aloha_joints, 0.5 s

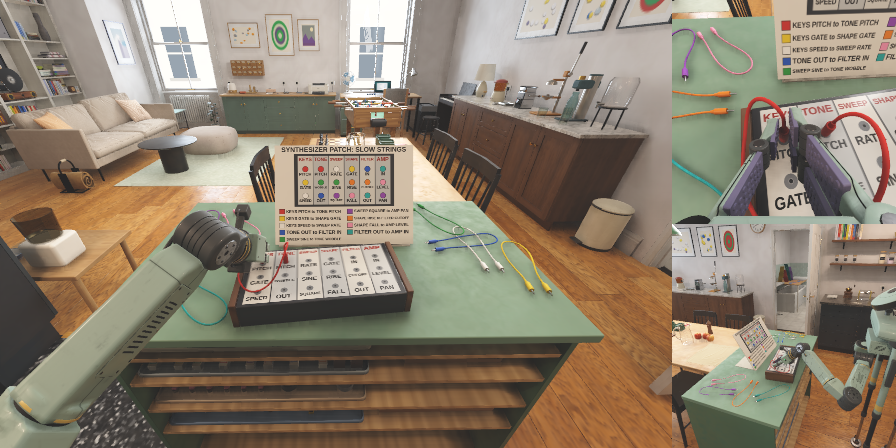R joints -82 81 68 121 112 72 -31, 772 165 97, 75 -6 -66, -8 -100 0, 11. Torso joints 587. Base. Head -1 31. Camera 246 -2 490, 86 -2 -52, -2 -100 0
[-1.438, 1.409, 1.179, 2.105, 1.948, 1.254, -0.539, 0.09, 0.587, 0.000, 0.000, 0.000, -0.023, 0.541]

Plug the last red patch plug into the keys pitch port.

[-1.446, 1.392, 1.202, 2.112, 1.964, 1.249, -0.537, 0.00, 0.587, 0.000, 0.000, 0.000, -0.023, 0.541]
